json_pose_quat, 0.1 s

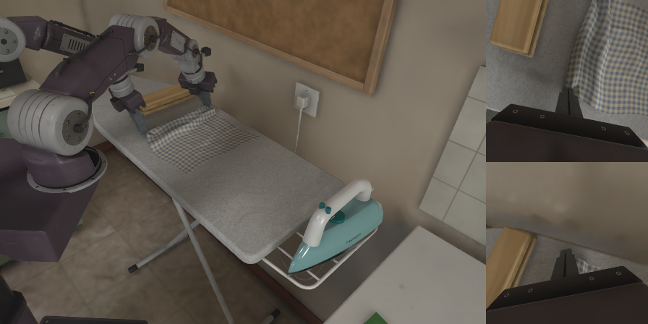R 661 -386 906, 44 -16 -88, -28 -96 3, 2. L 481 -204 906, 15 -19 -97, -69 -72 3, 1. Camera -498 -547 1554, 79 2 -62, 4 -100 2
{"right": {"position": [0.661, -0.386, 0.906], "rotation": [0.050, 0.961, -0.132, 0.236], "gripper": 0.002}, "left": {"position": [0.481, -0.204, 0.906], "rotation": [0.058, 0.921, -0.371, 0.107], "gripper": 0.001}}

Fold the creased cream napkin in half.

{"right": {"position": [0.647, -0.401, 0.935], "gripper": 0.000}, "left": {"position": [0.468, -0.217, 0.934], "rotation": [0.064, 0.920, -0.370, 0.114], "gripper": 0.000}}
